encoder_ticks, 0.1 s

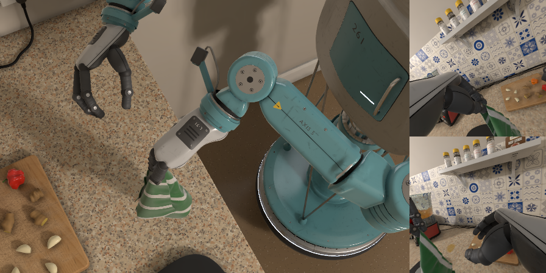R joints 64 17 -22 84 56 -65 45, 653 -75 1160, 11 80 -59, 99 -2 15, 34, tips 15 22 124, 21 71 125, 4 71 125. L joints 103 18 -75 84 44 -92 84, 638 77 1189, 30 -10 -95, -89 -37 -25, 0, tips 14 -40 126, 23 -49 125, 4 -50 127. Torso joints 319. Camera 788 434 2094, -24 -37 -90, -88 47 4
2771,2243,1797,3002,2680,1308,2558,34,15,22,124,21,71,125,4,71,125,3224,2249,1191,3007,2544,1002,3006,0,14,-40,126,23,-49,125,4,-50,127,319

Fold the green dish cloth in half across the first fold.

2750,2252,1801,3016,2673,1322,2559,34,15,22,124,21,71,125,4,72,125,3250,2230,1177,2955,2568,1000,2906,0,17,-62,118,20,-36,120,5,-41,123,319
